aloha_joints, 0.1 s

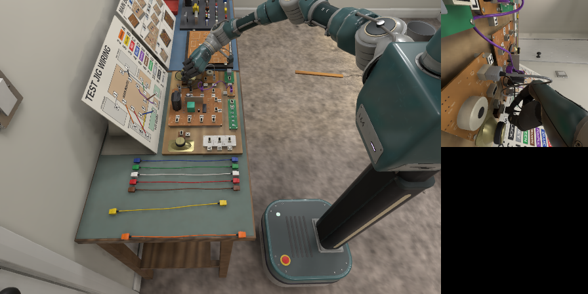R joints 65 71 -104 54 11 57 3, 570 -483 834, 80 5 -59, 5 99 16, 4, tips 10 32 125, 16 57 126, 6 44 66, -10 42 58, -22 41 53. Torso joints 684. Base. Camera 455 369 1550, -3 -57 -82, -100 3 1
[1.134, 1.242, -1.810, 0.949, 0.195, 0.996, 0.056, 0.04, 0.010, 0.032, 0.125, 0.016, 0.057, 0.126, 0.006, 0.044, 0.066, -0.010, 0.042, 0.058, -0.022, 0.041, 0.053, 0.684, 0.000, 0.000, 0.000]

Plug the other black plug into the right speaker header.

[1.143, 1.248, -1.816, 0.963, 0.187, 0.981, 0.096, 0.00, 0.013, 0.040, 0.123, 0.017, 0.050, 0.123, 0.006, 0.044, 0.066, -0.010, 0.043, 0.058, -0.021, 0.041, 0.053, 0.684, 0.000, 0.000, 0.000]
